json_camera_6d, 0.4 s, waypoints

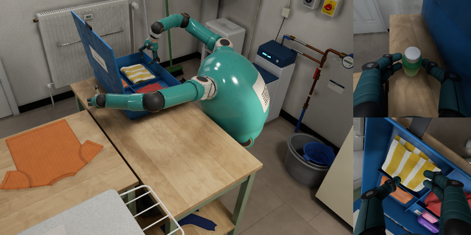R -188 -364 1965, -33 65 69, 87 49 -4, 47, tips 0 -33 146, 12 31 147, -12 31 147. L -439 -96 1762, -34 -6 94, 92 -22 32, 39, tips 0 28 145, 12 -29 146, -12 -29 146. Base. Camera 1925, 4 -76 -64
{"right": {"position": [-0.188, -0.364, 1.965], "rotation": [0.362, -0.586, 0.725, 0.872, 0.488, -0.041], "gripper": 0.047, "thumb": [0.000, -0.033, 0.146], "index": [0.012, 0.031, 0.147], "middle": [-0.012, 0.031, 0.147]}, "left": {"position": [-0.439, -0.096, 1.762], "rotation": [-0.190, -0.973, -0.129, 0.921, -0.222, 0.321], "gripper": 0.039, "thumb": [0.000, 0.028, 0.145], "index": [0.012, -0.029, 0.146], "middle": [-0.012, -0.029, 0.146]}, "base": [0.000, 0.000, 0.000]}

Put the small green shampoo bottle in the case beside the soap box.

{"right": {"position": [-0.188, -0.364, 1.965], "rotation": [0.362, -0.586, 0.725, 0.872, 0.488, -0.041], "gripper": 0.047, "thumb": [0.000, -0.033, 0.146], "index": [0.012, 0.031, 0.147], "middle": [-0.012, 0.031, 0.147]}, "left": {"position": [-0.440, -0.096, 1.761], "rotation": [-0.189, -0.974, -0.127, 0.922, -0.221, 0.319], "gripper": 0.016, "thumb": [0.000, 0.013, 0.141], "index": [0.012, -0.017, 0.144], "middle": [-0.012, -0.016, 0.144]}, "base": [0.000, 0.000, 0.000]}
